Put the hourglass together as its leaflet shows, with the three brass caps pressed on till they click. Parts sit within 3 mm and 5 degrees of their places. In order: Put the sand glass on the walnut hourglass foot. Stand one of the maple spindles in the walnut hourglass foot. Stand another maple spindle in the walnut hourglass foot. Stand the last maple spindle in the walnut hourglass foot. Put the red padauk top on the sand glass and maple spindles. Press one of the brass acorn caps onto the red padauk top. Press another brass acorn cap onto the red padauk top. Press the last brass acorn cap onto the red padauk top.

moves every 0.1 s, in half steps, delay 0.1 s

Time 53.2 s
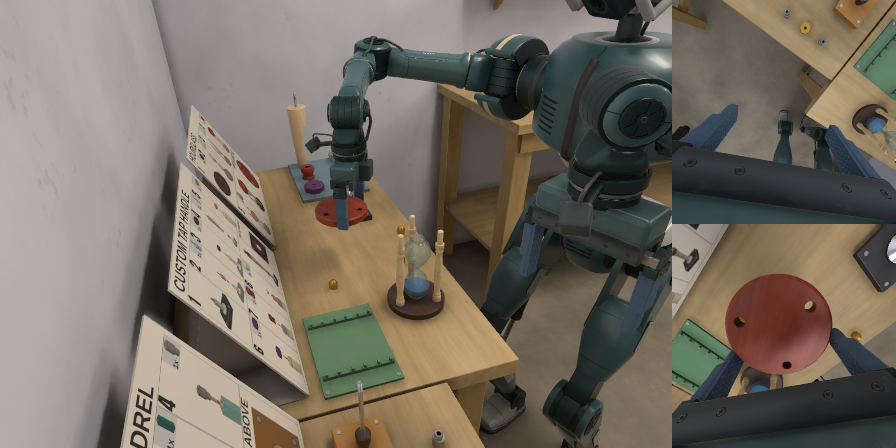C532 R502616451500600500535500594108e517555523 L563591345501600499443501582110e636552342

R554436432500506500500
R556440431500506500500
R562452430500506500500
R567466431499506498500
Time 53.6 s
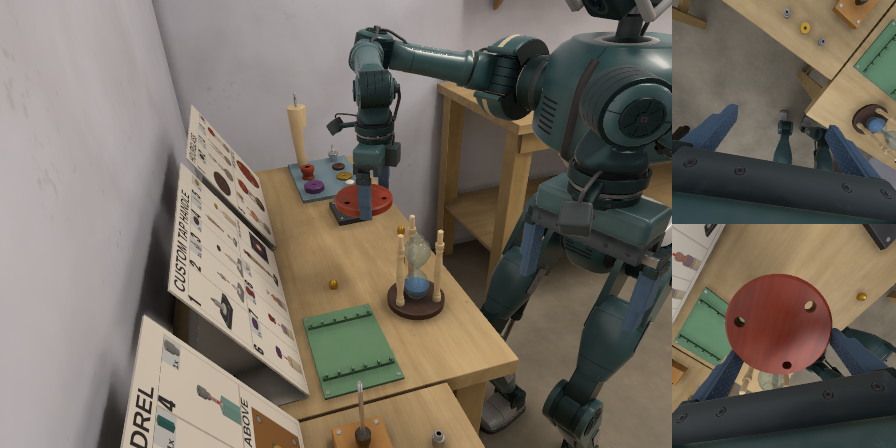C532 R514603436500600501539499592108e518548509 L563591345501600499443501582110e636552342

R570482430498504499500e510478429
R572496429498504501500e514480426
R565506440498504501500
R552512453
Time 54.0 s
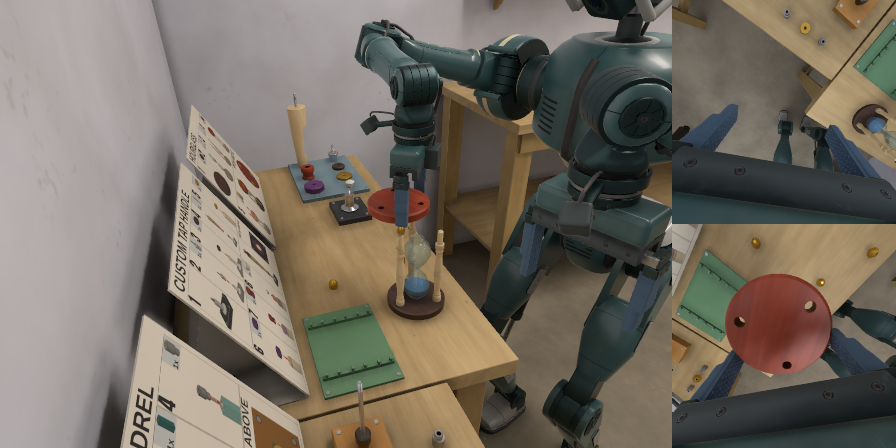C532 R529602421500600500542500591108e520545494 L563591345501600499443501582110e636552342

R532514471500502500500
R517514485
R507510494
R502506499
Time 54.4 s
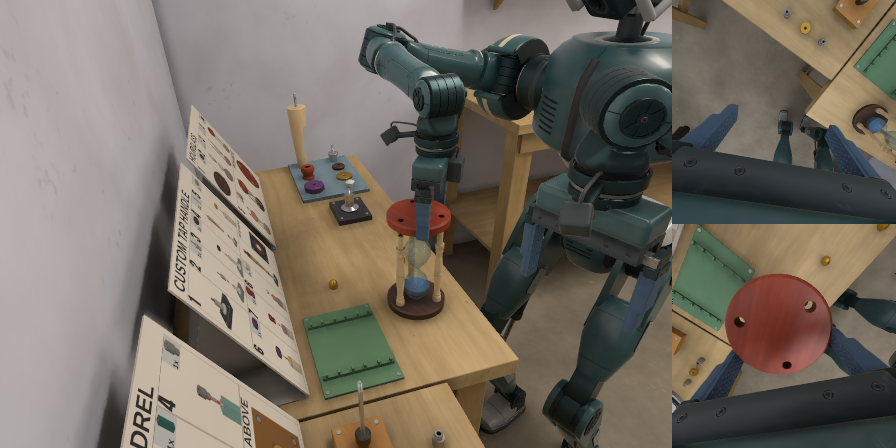C532 R533605416500600500543500590108e521546489 L563591345501600499443501582110e636552342

hold
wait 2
R499502498
R499504498
R499508498500498500500
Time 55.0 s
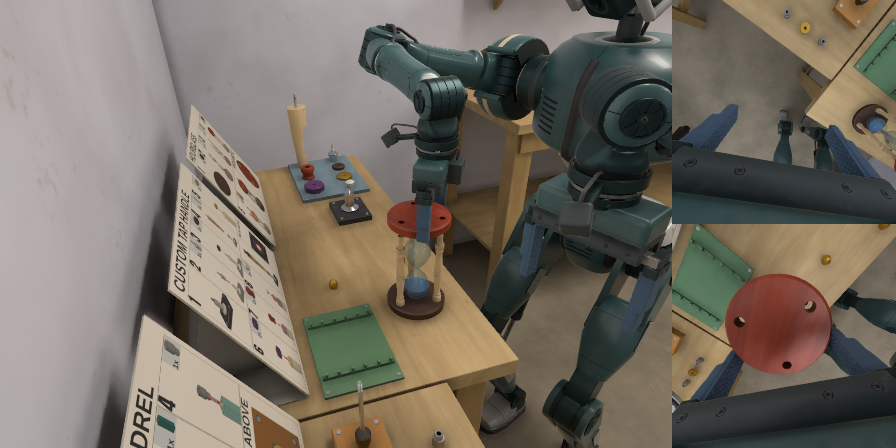C532 R533605416500600500543500590108e521546489 L563591345501600499443501582110e636552342

R499510498
R500510500
R500510500
R500510500
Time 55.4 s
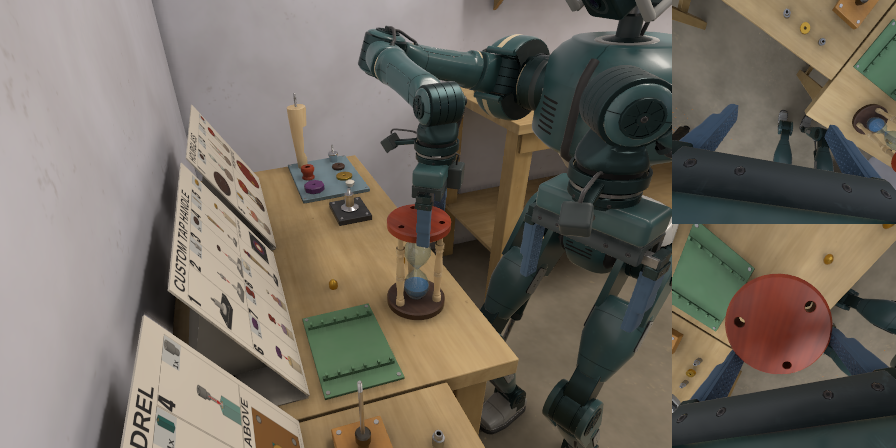C532 R533608416500600500542500591108e521547489 L563591345501600499443501582110e636552342

R500510500
R500510500
R502510499
R502510499
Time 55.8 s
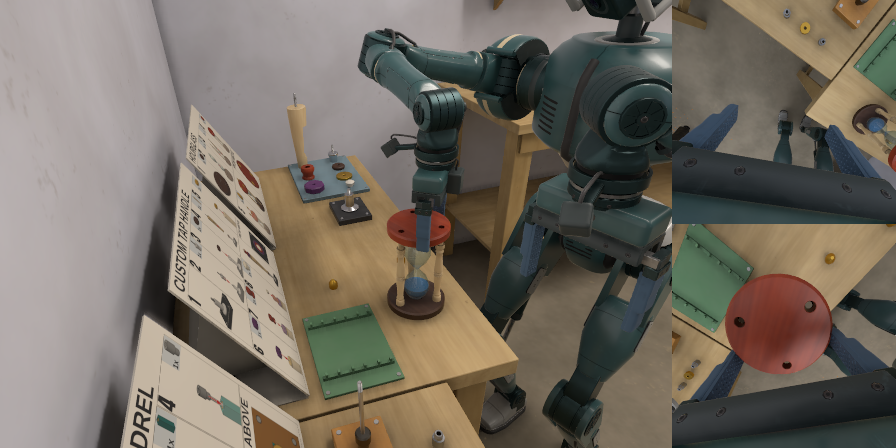C532 R533610416500600500543500591108e520548488 L563591345501600499443501582110e636552342

R500510500
R500510500
R500510500
R500510500
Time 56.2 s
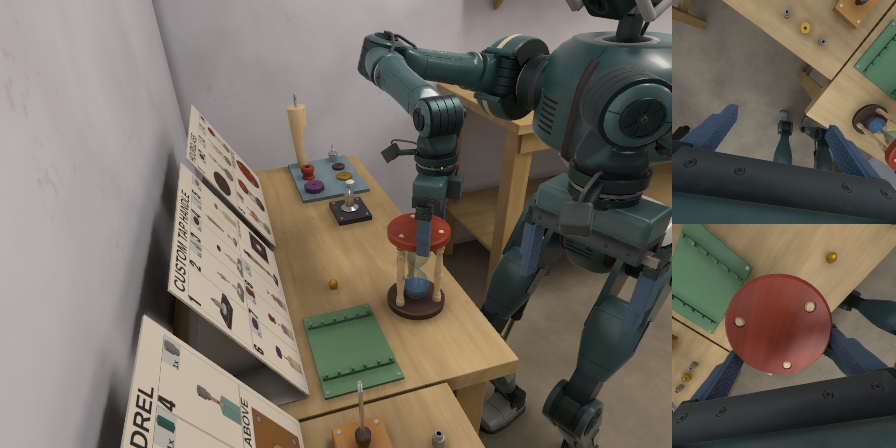C532 R533612416500600500543500590108e520549488 L563591345501600499443501582110e636552342

R500510500
R500506500
hold
hold
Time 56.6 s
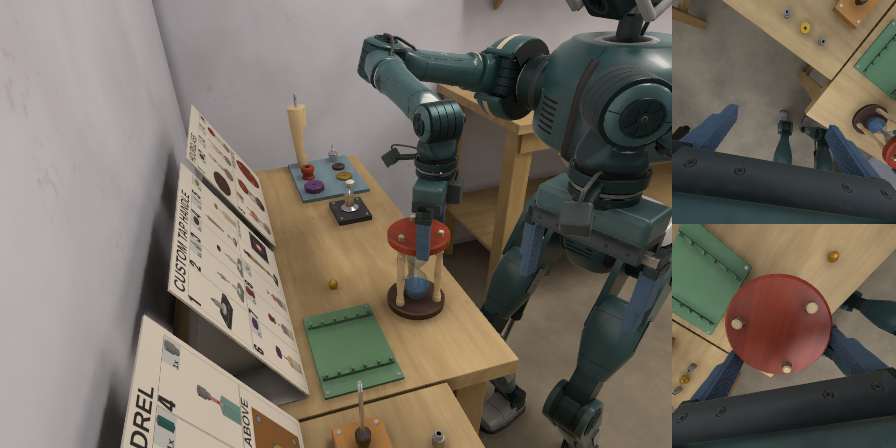C532 R533614416500600500543500591108e520550488 L563591345501600499443501582110e636552342

R500502500500500500514
hold
hold
hold
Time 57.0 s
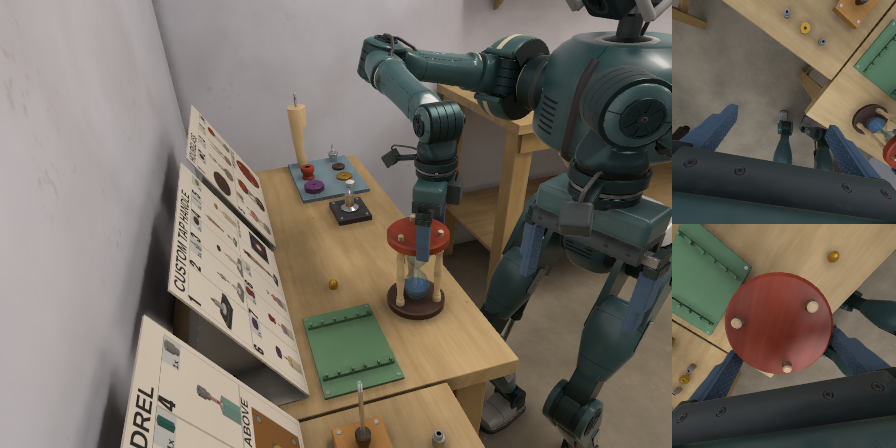C532 R533614416500600500543500591110e520550488 L563591345501600499443501582110e636552342

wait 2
R502496499
R502488499
R501478502
R496468507
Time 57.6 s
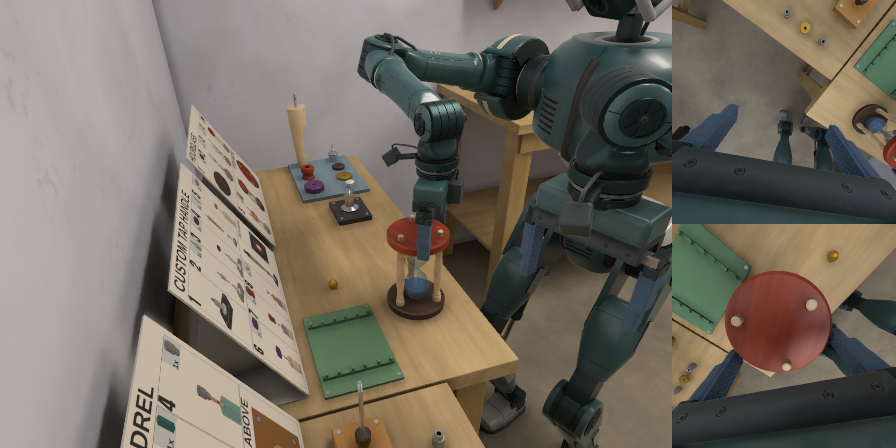C532 R534612416500600500543500591110e520549488 L563591345501600499443501582110e636552342

R480460520500498500500
R461458533500496500460
R445462550500496500460
R436472562500494500460e492490572
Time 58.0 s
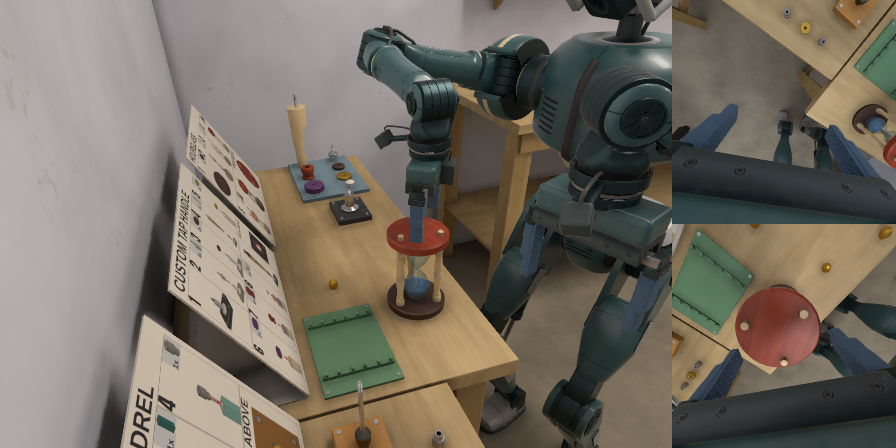C532 R528604421500600500541500591104e519546497 L563591345501600499443501582110e636552342

R441494573500494500460
R450516579500494500460
R462542582502492499460
R473558579502492499461
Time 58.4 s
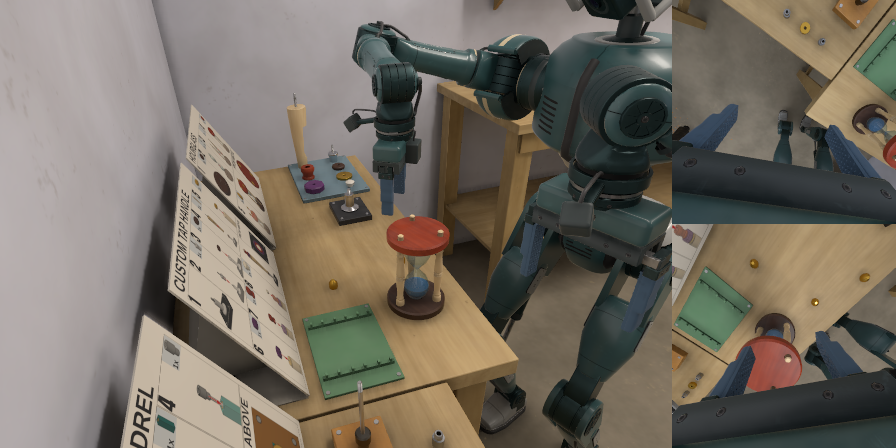C532 R516604437500600499536501593068e518549514 L563591345501600499443501582110e636552342

R491570567500492500500
R507580552500494500500
R525588533500494500500e500528523
R538592517500494500500e497528505
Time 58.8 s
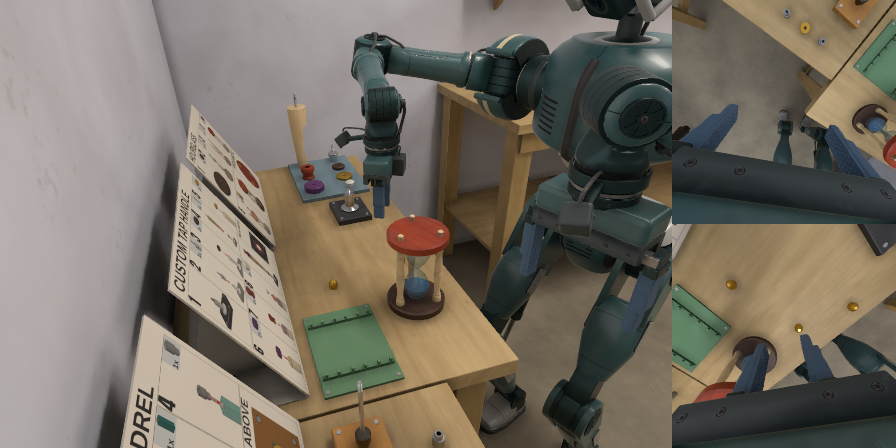C532 R517623451500600500531500595034e517557524 L563591345501600499443501582110e636552342

R543586507500494500500
R541576506499494498500
R528554503
R517532502
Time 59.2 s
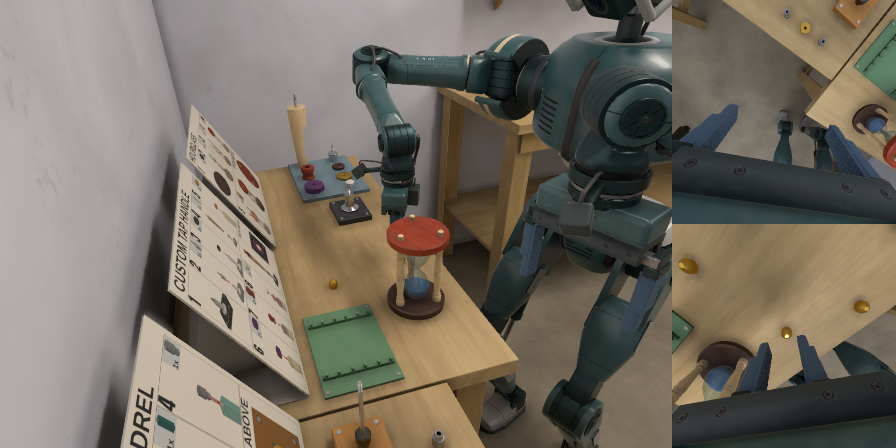C532 R524638453500600500527500596034e517563523 L563591345501600499443501582110e636552342

R508514500
R504504501500498500500
hold
hold
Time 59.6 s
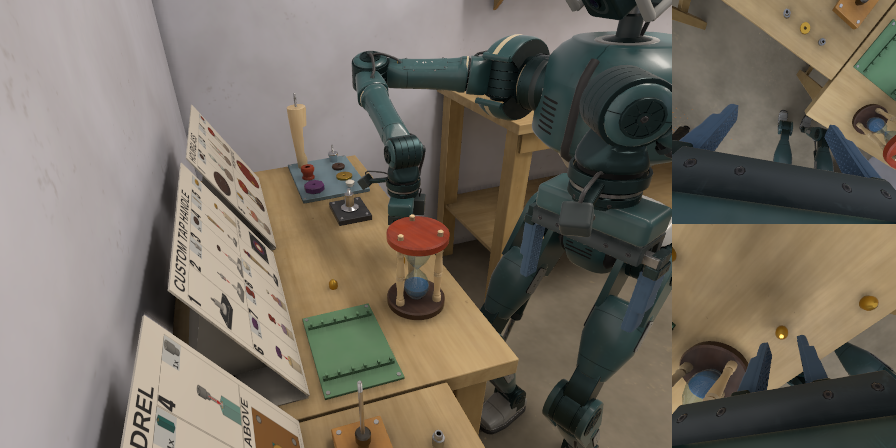C532 R525641453500600500526500596034e516564523 L563591345501600499443501582110e636552342

R498508499
R497520497
R497534497
R497542497
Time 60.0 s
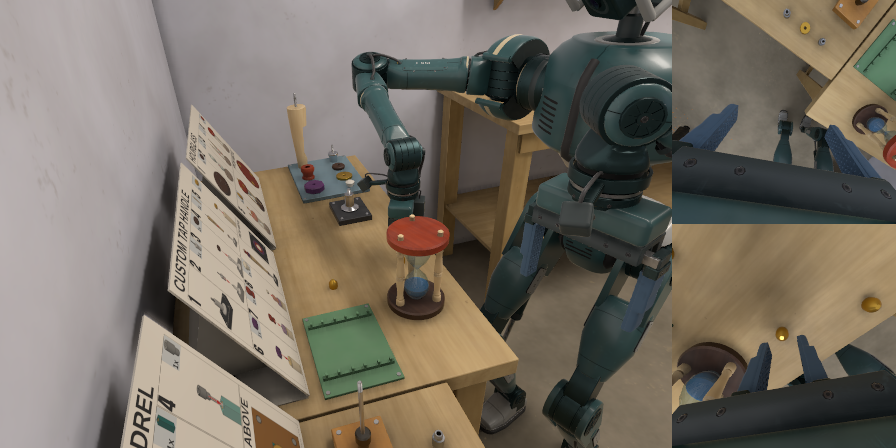C532 R525645452500600500526500596034e516566522 L563591345501600499443501582110e636552342

R499536498
R499524498
R500512500
hold
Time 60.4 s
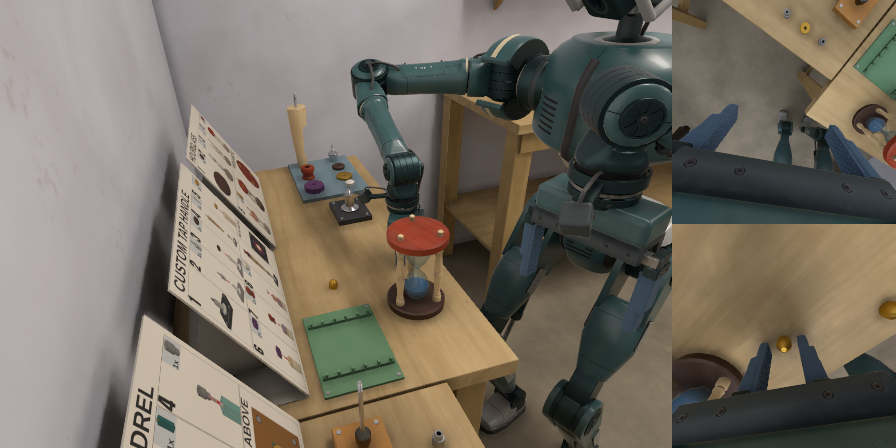C532 R525651452500600500526500596034e516569520 L563591345501600499443501582110e636552342

hold
R500500500500500500467
hold
hold
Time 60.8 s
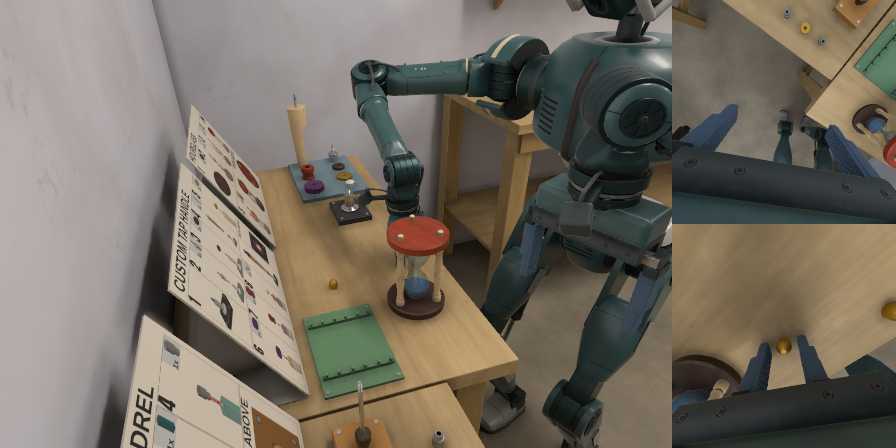C532 R525651452500600500526500596020e516569520 L563591345501600499443501582110e636552342

hold
hold
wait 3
R500494500
R500488500
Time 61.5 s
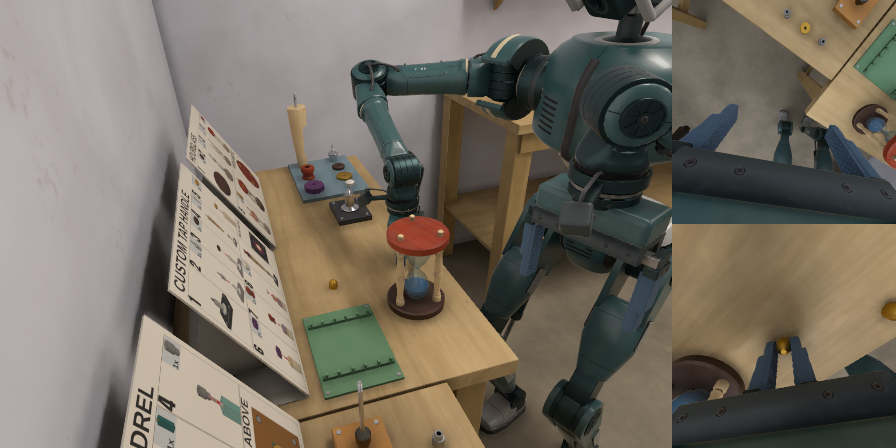C532 R525651452500600500526500596018e516569520 L563591345501600499443501582110e636552342

R498478501500502500500
R496466499500504500500
R487448497500506500500e502468508
R478432495500510500500e503464505
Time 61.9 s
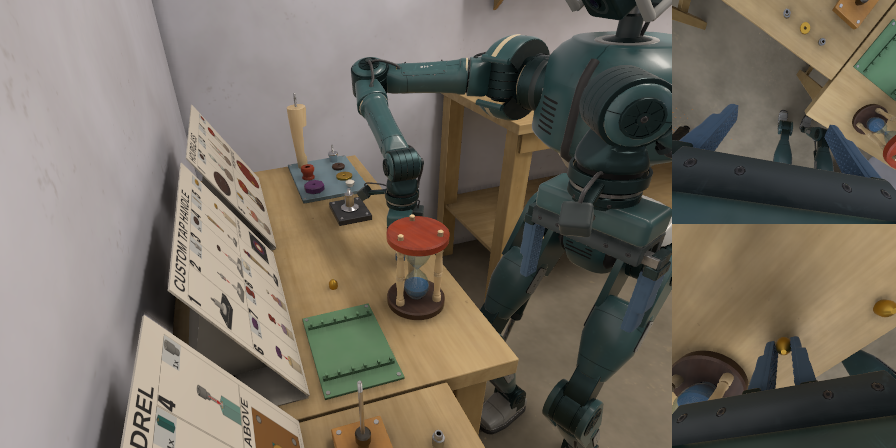C532 R524645452500600500528500596018e516565522 L563591345501600499443501582110e636552342

R471420491500516500500
R467412484500522500500
R470410471501524502500
R475414459502522501500
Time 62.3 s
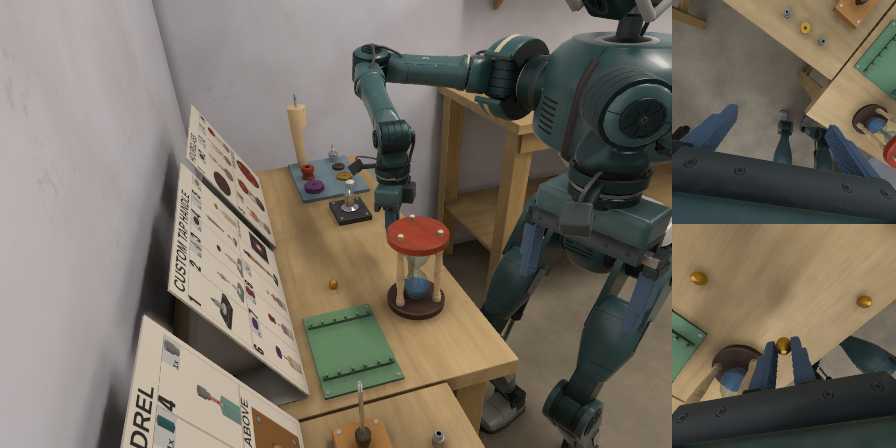C532 R517625448500600499542500591018e517557521 L563591345501600499443501582110e636552342

R480420447502522499500
R485422436500524500500
R491430428500524500500e506460430
R499442424501522502500
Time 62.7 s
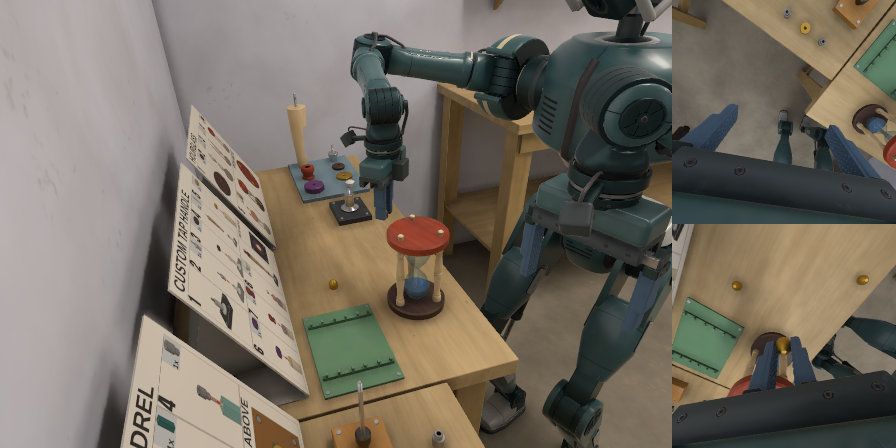C532 R514610437501600500555500583018e517550509 L563591345501600499443501582110e636552342

R510462421501522502500
R519478416498520501500
R524496425498516501500
R524506440498512501500
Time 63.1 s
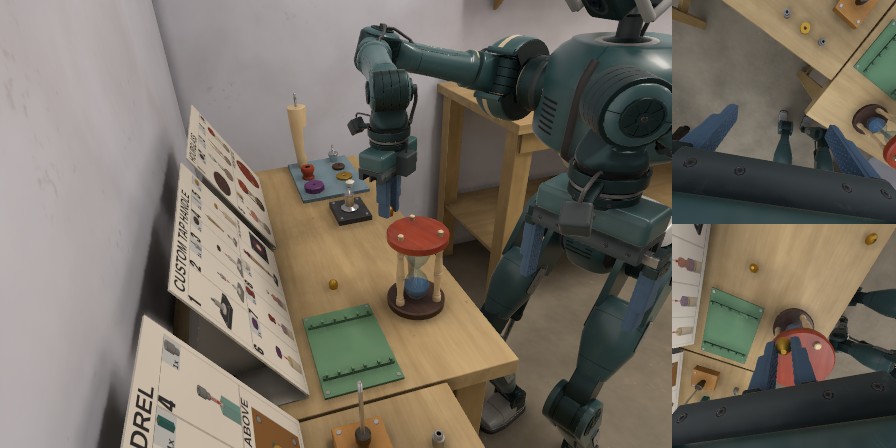C532 R517602418500600501568499573018e520547492 L563591345501600499443501582110e636552342

R515512463498508501500
R508514481
R502512493500502500500
hold
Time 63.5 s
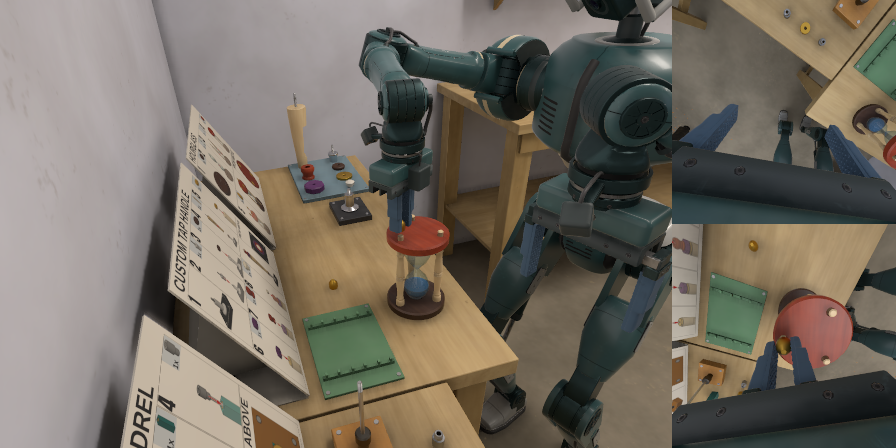C532 R519605413500600500571500570018e521548487 L563591345501600499443501582110e636552342

R500502500
hold
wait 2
R500502500
R498504501
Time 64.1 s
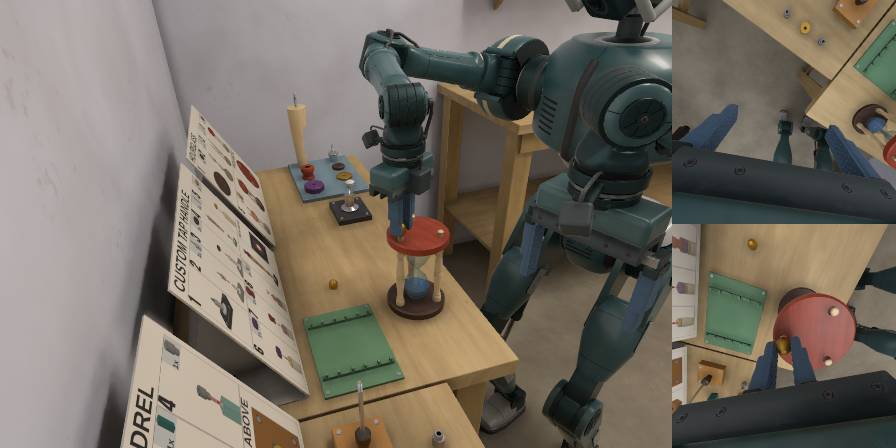C532 R519605413500600500571500570018e521548487 L563591345501600499443501582110e636552342

R499508502
R501510502
R500512500
R500510500
